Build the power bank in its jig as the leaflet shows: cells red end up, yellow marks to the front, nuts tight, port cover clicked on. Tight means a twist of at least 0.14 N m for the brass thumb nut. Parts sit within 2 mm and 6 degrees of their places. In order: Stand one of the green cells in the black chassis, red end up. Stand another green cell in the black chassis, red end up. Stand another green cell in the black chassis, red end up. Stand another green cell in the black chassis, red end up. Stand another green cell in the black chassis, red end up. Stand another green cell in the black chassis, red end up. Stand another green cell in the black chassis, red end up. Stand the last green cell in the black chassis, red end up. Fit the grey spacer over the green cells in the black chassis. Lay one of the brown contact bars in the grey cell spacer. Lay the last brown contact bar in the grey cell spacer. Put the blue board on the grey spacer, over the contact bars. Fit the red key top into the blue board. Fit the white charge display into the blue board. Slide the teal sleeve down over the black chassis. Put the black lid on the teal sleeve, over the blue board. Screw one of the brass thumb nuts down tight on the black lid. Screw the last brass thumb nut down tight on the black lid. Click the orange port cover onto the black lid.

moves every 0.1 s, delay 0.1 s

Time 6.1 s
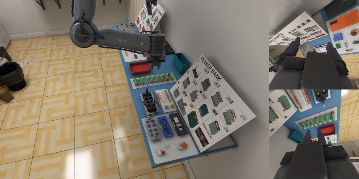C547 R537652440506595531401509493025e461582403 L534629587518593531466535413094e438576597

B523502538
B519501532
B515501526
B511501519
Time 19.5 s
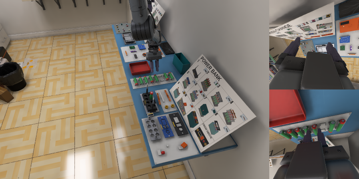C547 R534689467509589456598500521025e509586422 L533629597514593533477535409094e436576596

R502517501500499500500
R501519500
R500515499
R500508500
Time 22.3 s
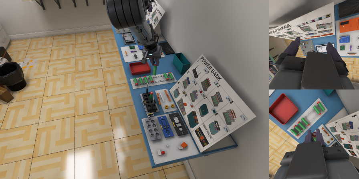C547 R530651439532589531590482460016e495536362 L533629597514593533477535409094e436577595

R494500446525514491500
R495505447525514491500
R494514451524514492500
R494523459522513493500
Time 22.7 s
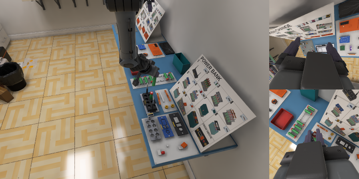C547 R527655414553565554575493434016e490533361 L533629597514593533477535409094e436577596

R495530471517510495500
R497535483512507496500
R499534492506504498500
R499530498
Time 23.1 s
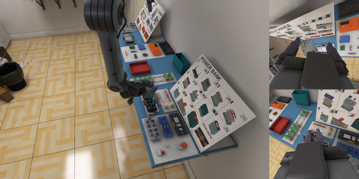C547 R526668407561553559569501428016e477552372 L533629598514593533477535409094e436576596

R500521499
R500513500
R500507499
R500502499500500500500
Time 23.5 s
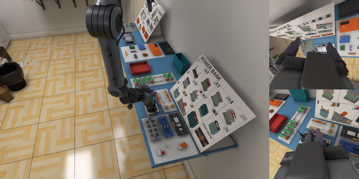C547 R526675407561554558569501427016e477558376 L533629597514593533477535409094e436576596

hold
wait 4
R501501500
R503502500501500500500
R504503501
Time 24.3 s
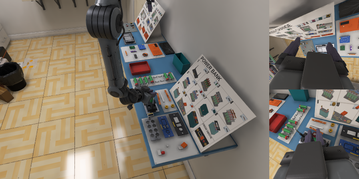C547 R527675407561553559569501427016e477559377 L533629597514593533477535409094e436576596

R504503501
R502503501500500499500
R500502500501500498500
R499502499502500497500
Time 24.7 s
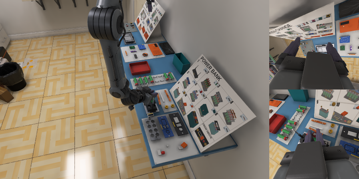C547 R528676407561552559569501428016e477561379 L533629597514593533477535409094e436576596

R499503498502500497500
R499504498502500497500
R498504499502501497500
R498503499502501498500
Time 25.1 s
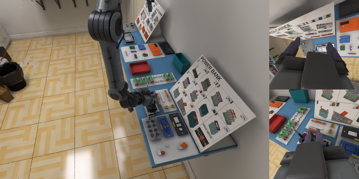C547 R527678407564547561569500427016e476566384 L533629597514593533477535409094e436576596

R499501500501500499500
hold
hold
R500500500500500500514
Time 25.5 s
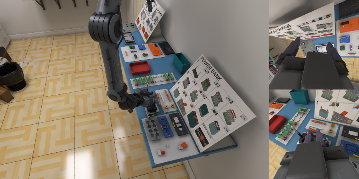C547 R527678407565546561569500427016e476567385 L533629597514593533477535409094e436576596

R500500500500500500506
hold
hold
hold
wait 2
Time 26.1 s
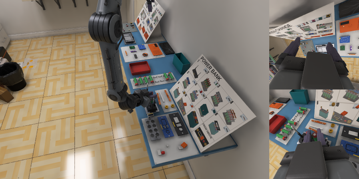C547 R527678407565546561569500427022e476567385 L533629597514593533477535409094e436576596

R500496500
R500491500
R500485499
R500479499499500500505
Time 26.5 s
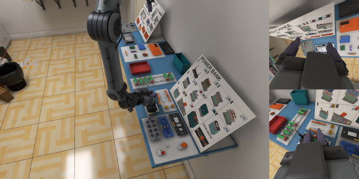C547 R527673407565546561569500427022e475563381 L533629597514593533477535409094e436576596

R499476503498499501500
R499476509495497501500
R499483520490493503500
R498490532485489505497e529471477
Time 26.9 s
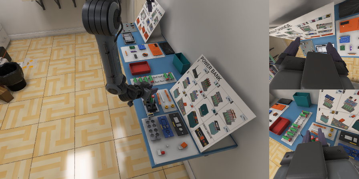C547 R526664413558556559574494433027e478549370 L533629597514593533477535409094e436576596

R498496543481486506500e534475482
R497501549478483507507
R496503548475484509515
R497502541472487511500
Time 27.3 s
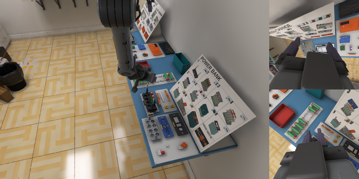C547 R525665433538580546588484456026e491542365 L533629597514593533477535409094e436576596

R498502532470490513500
R498502525469493514492
R496503524469494514500
R494506526471492513500
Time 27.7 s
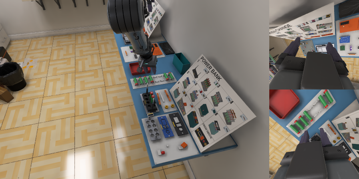C547 R523666445516598507596486475040e495553371 L533629597514593533477535409094e436576596

R492512529473488510500
R490518532475483507500
R488527533477481506500
R489533529479481504500
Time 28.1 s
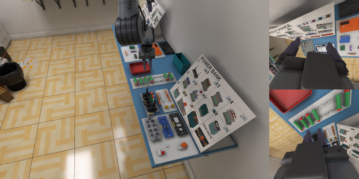C547 R518675458509596474600492505025e498575393 L533629597514593533477535409094e436576596

R492533521482484503500
R496529512484489504500
R498521506489494503500
R499513504495497502500
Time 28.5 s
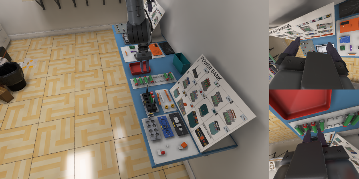C547 R516685464510590457598499521025e504584414 L533629598514593533477536409094e436576596

R500507500498499501500
hold
hold
hold
hold
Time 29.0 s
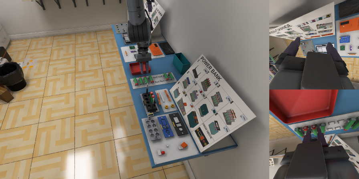C547 R517687464510589456598500522025e505585416 L533629597514593533477535409094e436576596

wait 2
R500505500
R500512500500499500500
R500517500
R501518500
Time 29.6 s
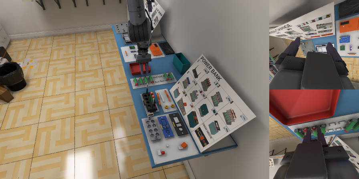C547 R516691463510589456597500522025e506586419 L533629597514593533477535409094e436576596

R501514500
R500508501
R499503500
hold
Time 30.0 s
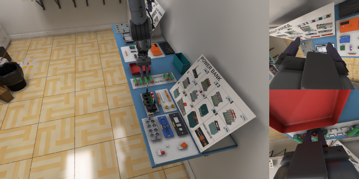C547 R517696464510589456597500522025e507586422 L533629597514593533477535409094e436576596

R500500499500500500475
hold
hold
hold
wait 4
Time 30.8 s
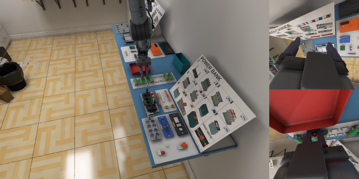C547 R517696463510589456597500522017e507586422 L533629597514593533477535409094e436576596

hold
hold
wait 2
R500496500
R500491500501500500500
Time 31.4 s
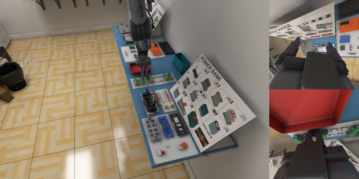C547 R517695463510589456597500522016e507586421 L533629597514593533477535409094e436576596

R500481498504501499500
R499472496508503499500
R498462492515506500500
R498455490521509500500
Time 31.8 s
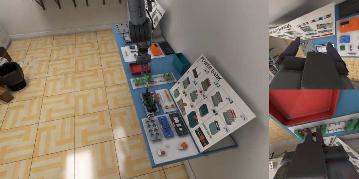C547 R516683462509594468598497517016e504581406 L533629598514593533477535409094e436576596

R499451486525511499500
R501449484526511498500
R503451480526510498500
R506456475524509497500
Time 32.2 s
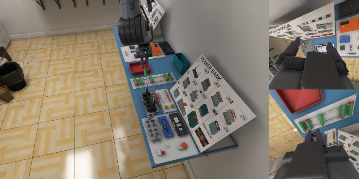C547 R516664456508600499600492501016e498560377 L533629597514593533477535409094e436576596

R509465469521508495500
R512474463520507494500
R513484458519506494500
R514492454519505494500
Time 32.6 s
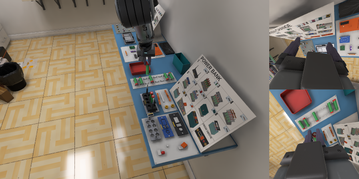C547 R521650439517593531598487485016e503532361 L533629597514593533477535409094e436576596

R512498453520506495500
R510501450522507497500
R508507450524507498500
R506512452525508499500
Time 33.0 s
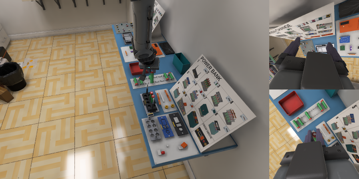C547 R526651417526577558595489471016e504523359 L533629597514593533477535409094e436576596

R504519459523508499500
R504526467520507499500
R503532478515505499500
R502534487509503499500
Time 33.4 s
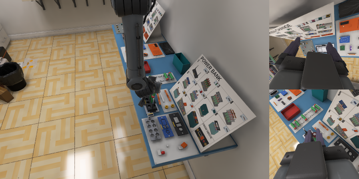C547 R527660403533558575592498461016e494543365 L533629597514593533477535409094e436576596

R501532494504502500500
R501527498
R500519499
R500512500
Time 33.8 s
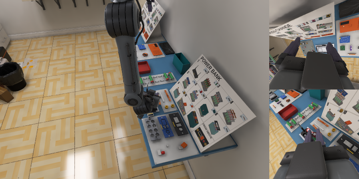C547 R527673401535553577591500458016e491557374 L533629597514593533477535409094e436576596

R500506500
hold
hold
hold
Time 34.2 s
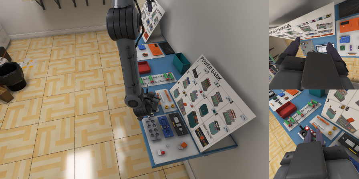C547 R527675401535553577591500458016e491559375 L533629597514593533477535409094e436576596

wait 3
R501500499
R502502498501500500500
R503503500
R503503502
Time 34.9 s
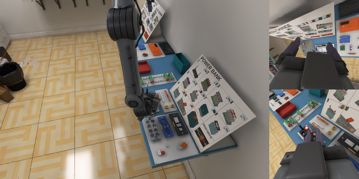C547 R528675401535553577591501458016e492560377 L533629597514593533477535409094e436576596

R501502502500500499500
R499502500502500499500
R499504498503500498500
R500504497503500498500
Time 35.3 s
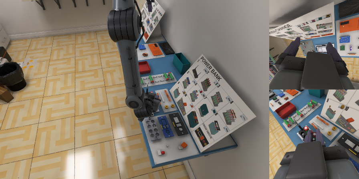C547 R528677401536550579591500459016e492564380 L533629597514593533477535409094e436576596

R500504498503500498500
R499503498503500498500
R499502499
hold
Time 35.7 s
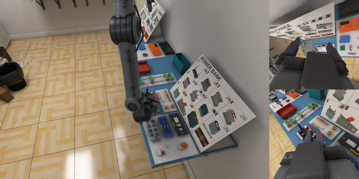C547 R528678400537546581591500459016e492569386 L533629597514593533477535409094e436576596

hold
hold
R500500500500500500515
R500500500500500500506
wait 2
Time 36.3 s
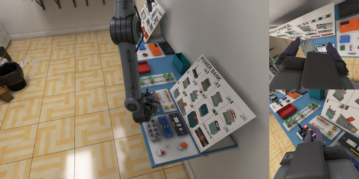C547 R528678400537546581591500459022e492569386 L533629597514593533477535409094e436576596

hold
hold
hold
R500496500
R500491500
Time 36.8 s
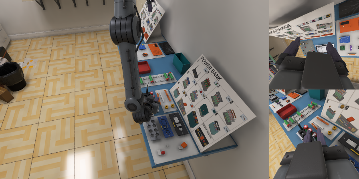C547 R528677400537546581591500459022e492568385 L533629598514593533477535409094e436576596

R500484498500500500505
R500477499
R498474502500502502500
R497476505501506505500
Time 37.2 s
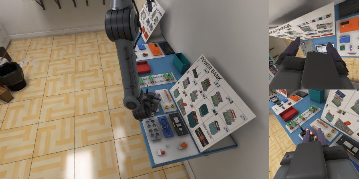C547 R527667400538547580590502456027e489556374 L533629597514593533477535409094e436576596

R496482510503511510497e493475483
R494489514504516514500
R492495517505521518507
R489499518506525520500
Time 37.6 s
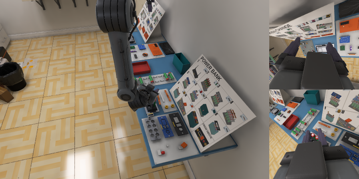C547 R525663406545551573576521438024e485547368 L533629597514593533477535409094e436576596

R489501518506525521500
R489502519506524522500
R490502521504524522500
R489503523501522522500
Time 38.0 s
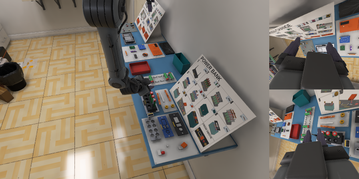C547 R520663414552563558536546419024e478542366 L533629597514593533477535409094e436576596

R489504525497521523500
R490505525495520524500
R489505525495520524500e502501500
R489506525495521524500e501507503
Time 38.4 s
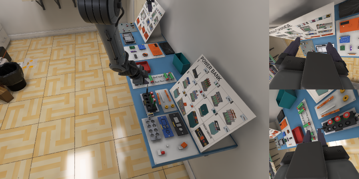C547 R515666427539585537486545412024e477541365 L533629597514593533477535409094e436576596

R488507524496521523500
R487508523499522522500
R487510519503524521500
R487512516506525521500
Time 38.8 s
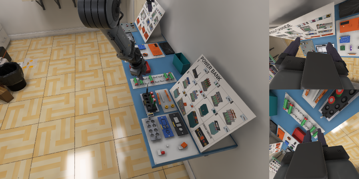C547 R509670436520594527443534425024e475547369 L533629597514593533477535409094e436576596

R488516512509525521500
R489518510511525521500
R491521507511524522500
R492522505511523522500
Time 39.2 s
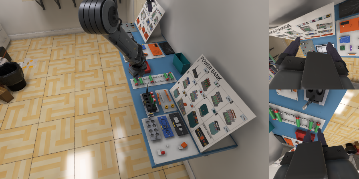C547 R505677440503593536414521453024e474554374 L533629597514593533477535409094e436576596

R494521505508520519500
R494520505504515516500
R497516504502510510500
R499511502501505505500
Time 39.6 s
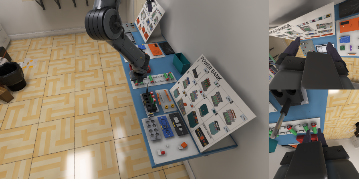C547 R503686442491589545403502478024e475563381 L533629598514593533477535409094e436576596

R499506500
R500502500500500501500
hold
hold
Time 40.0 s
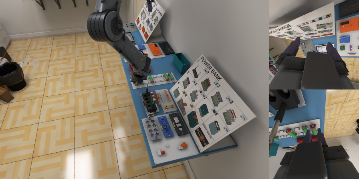C547 R502687442490589545402500478024e476564382 L533629597514593533477535409094e436576596

hold
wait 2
R501506499
R501512499499500500500
R501516500e507509509
